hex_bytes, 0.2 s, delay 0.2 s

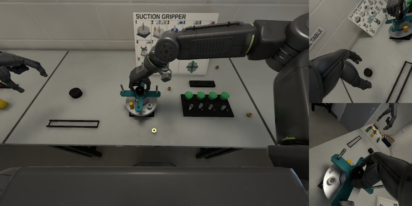R -58 361 295, 0 100 0, -100 0 -3, 25, tips 13 13 104, 13 66 105, 5 36 62, -9 34 55, -18 33 49. L -398 272 258, 0 100 0, -42 0 -91, 64, tips 12 -1 105, 20 -78 105, 5 -78 105, -9 -34 56, -18 -33 50. Base. Head 0 57. Camera 493, 0 84 54, 100 0 0

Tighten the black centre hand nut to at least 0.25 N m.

7FD801805807801817C5380181C8008057FE7FB80080080080080080080080080080080080080080080032E800800800800800800800800800800800800800800800800800800800800
